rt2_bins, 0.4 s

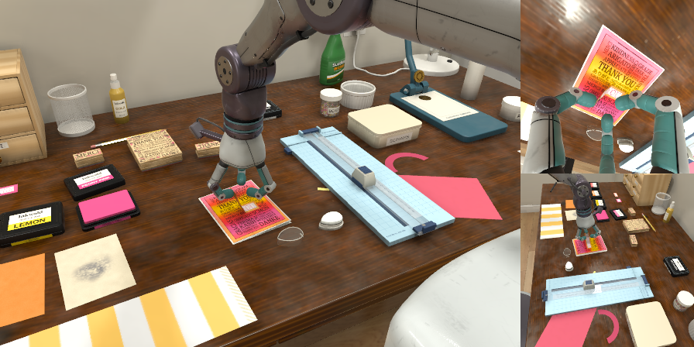R 553 93 803, 9 2 -100, 11 -99 -1, 24, tips 0 -21 109, 15 9 106, -15 9 106. Camera 12 308 1227, 76 -35 -55, -42 -91 0

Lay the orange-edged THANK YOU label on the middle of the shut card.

0 128 143 114 129 120 142 200 128 124 132 137 134 136 119 133 136
